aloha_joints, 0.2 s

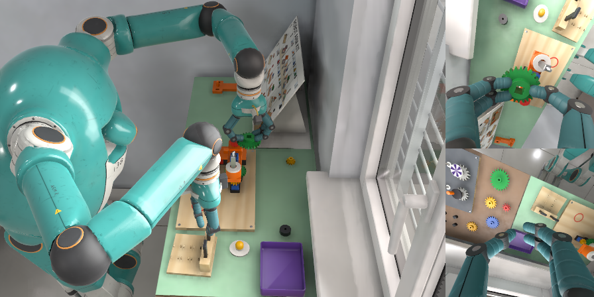R joints 83 85 -49 124 101 -96 -53, 397 -271 262, 0 0 -100, -40 92 0, 11, tips 0 -15 145, 12 13 146, -12 14 147. L joints 102 46 -67 98 -88 94 -90, 479 60 230, 0 0 -100, -97 -26 0, 24, tips 0 22 129, 12 -19 130, -12 -19 131. Torso joints 439. Base. Camera 494 -1020 1114, -6 76 -65, 100 6 -3
[1.783, 0.798, -1.178, 1.710, -1.532, 1.649, -1.578, 0.19, 0.000, 0.022, 0.129, 0.012, -0.019, 0.130, -0.012, -0.019, 0.131, 1.453, 1.485, -0.853, 2.159, 1.767, -1.673, -0.932, 0.09, 0.000, -0.015, 0.145, 0.012, 0.013, 0.146, -0.012, 0.014, 0.147, 0.439, 0.000, 0.000, 0.000]

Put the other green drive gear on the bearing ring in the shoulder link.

[1.815, 0.748, -1.168, 1.763, -1.506, 1.666, -1.466, 0.08, 0.000, 0.018, 0.127, 0.012, -0.015, 0.129, -0.012, -0.015, 0.128, 1.454, 1.485, -0.854, 2.158, 1.767, -1.673, -0.932, 0.09, 0.000, -0.015, 0.145, 0.012, 0.014, 0.146, -0.012, 0.014, 0.147, 0.439, 0.000, 0.000, 0.000]
